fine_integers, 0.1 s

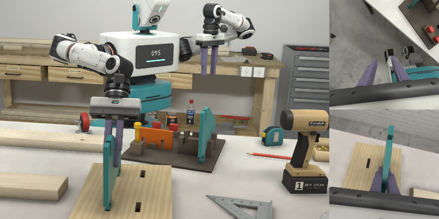R 662 -555 140, 42 -37 -82, -66 -76 1, 12. L 273 194 229, 0 0 -100, 0 -100 0, 46. Base. Camera 1453 -1070 553, -73 63 -28, 65 76 3
66167,-55523,13955,26374,-9817,8140,1171,27266,19403,22871,-31401,17,-67,4600,0,0,0

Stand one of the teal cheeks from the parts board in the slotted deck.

66174,-55541,13565,26446,-9880,8128,36,27232,19416,22870,-31384,8,-68,4600,0,0,-2
